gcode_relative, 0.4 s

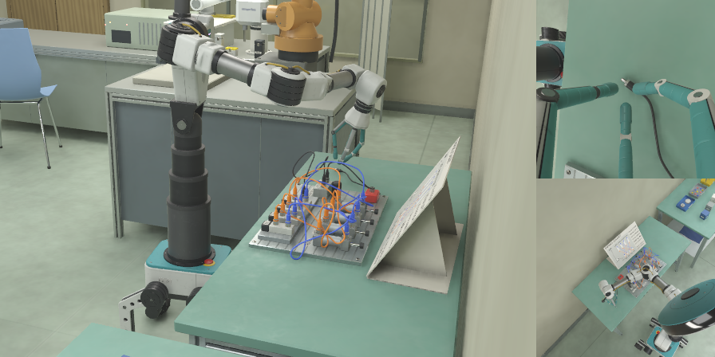R 546 12 50, -31 16 -94, 84 -43 -34, 21, tips 0 -17 199, 14 9 199, -14 9 199. Base. Camera 683 -2142 787, -17 92 -36, 98 19 3

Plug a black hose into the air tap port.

G91 G1 X-0.2 Y-0.3 Z-6.7 A0.1 B0.2 C0.0 S20.9
